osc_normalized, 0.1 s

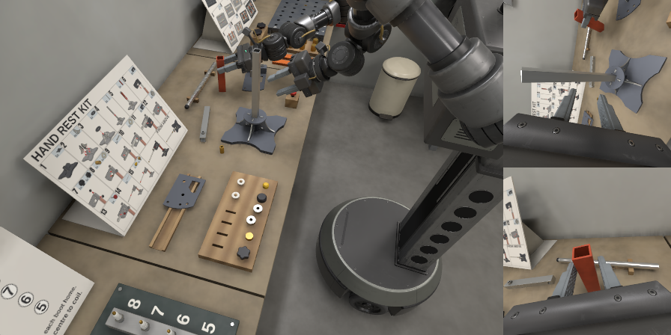R 803 -91 104, 86 37 -35, 39 -92 0, 40. L 543 102 217, 82 -1 -57, -57 0 -82, 40. Base. Camera 364 856 771, 20 -61 -77, -95 -33 1

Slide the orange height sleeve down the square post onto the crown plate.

[0.000, 0.000, 0.000, 0.000, 0.000, 0.000, 0.79, 0.000, 0.000, 0.000, 0.000, 0.000, 0.000, 0.27, 0.000, 0.000, 0.000]
